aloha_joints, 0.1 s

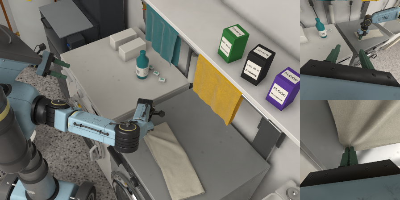R joints 58 112 -85 115 90 -63 57, 210 -561 20, 0 0 -100, -80 -60 0, 3. L joints 72 6 -60 129 -125 70 31, 270 -170 298, 17 -88 -45, -99 -15 -7, 58. Torso joints 265. Camera -727 -746 1422, 63 11 -77, 21 -98 3
[1.265, 0.101, -1.053, 2.249, -2.175, 1.225, 0.539, 0.53, 1.017, 1.948, -1.484, 2.006, 1.571, -1.096, 0.990, 0.03, 0.265]

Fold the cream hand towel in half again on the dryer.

[1.265, 0.100, -1.053, 2.247, -2.174, 1.224, 0.538, 0.53, 1.017, 1.919, -1.473, 1.994, 1.574, -1.105, 1.031, 0.01, 0.265]
